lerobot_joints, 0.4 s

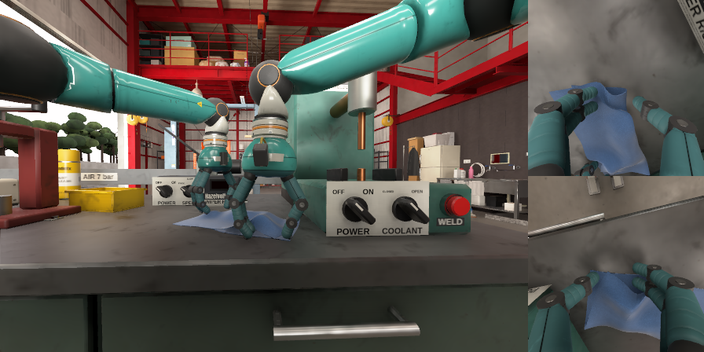R joints 137 48 -99 104 108 -71 -1, 475 -21 837, 1 2 -100, 16 99 2, 46, tips 0 -32 146, 12 31 146, -12 31 147. L joints 120 43 -75 63 -86 92 2, 638 100 847, 0 -1 -100, 71 -71 1, 49, tips 0 33 145, 12 -33 146, -12 -33 146. Torso joints 338. Camera 179 -4 930, 100 -4 -2, -4 -100 0
{"right_j1.pos": 137.5, "right_j2.pos": 47.9, "right_j3.pos": -98.9, "right_j4.pos": 103.7, "right_j5.pos": 107.5, "right_j6.pos": -70.8, "right_j7.pos": -0.9, "right_grip.pos": 37, "right_thumb_x.pos": 0.0, "right_thumb_y.pos": -32.4, "right_thumb_z.pos": 145.6, "right_index_x.pos": 11.5, "right_index_y.pos": 30.8, "right_index_z.pos": 146.5, "right_middle_x.pos": -11.5, "right_middle_y.pos": 30.6, "right_middle_z.pos": 146.9, "left_j1.pos": 119.7, "left_j2.pos": 43.2, "left_j3.pos": -75.5, "left_j4.pos": 63.3, "left_j5.pos": -85.5, "left_j6.pos": 92.2, "left_j7.pos": 1.7, "left_grip.pos": 39, "left_thumb_x.pos": 0.0, "left_thumb_y.pos": 32.5, "left_thumb_z.pos": 144.8, "left_index_x.pos": 11.5, "left_index_y.pos": -33.3, "left_index_z.pos": 145.8, "left_middle_x.pos": -11.5, "left_middle_y.pos": -33.3, "left_middle_z.pos": 146.0, "t1.pos": 338.0}

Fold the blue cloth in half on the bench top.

{"right_j1.pos": 137.2, "right_j2.pos": 47.9, "right_j3.pos": -99.0, "right_j4.pos": 103.8, "right_j5.pos": 107.3, "right_j6.pos": -70.5, "right_j7.pos": -0.9, "right_grip.pos": 35, "right_thumb_x.pos": 0.0, "right_thumb_y.pos": -30.4, "right_thumb_z.pos": 145.5, "right_index_x.pos": 11.5, "right_index_y.pos": 28.8, "right_index_z.pos": 146.5, "right_middle_x.pos": -11.5, "right_middle_y.pos": 30.1, "right_middle_z.pos": 146.9, "left_j1.pos": 119.0, "left_j2.pos": 43.0, "left_j3.pos": -75.6, "left_j4.pos": 63.4, "left_j5.pos": -85.8, "left_j6.pos": 91.4, "left_j7.pos": 1.7, "left_grip.pos": 45, "left_thumb_x.pos": 0.0, "left_thumb_y.pos": 37.6, "left_thumb_z.pos": 144.9, "left_index_x.pos": 11.5, "left_index_y.pos": -36.0, "left_index_z.pos": 146.3, "left_middle_x.pos": -11.5, "left_middle_y.pos": -36.1, "left_middle_z.pos": 146.4, "t1.pos": 337.9}
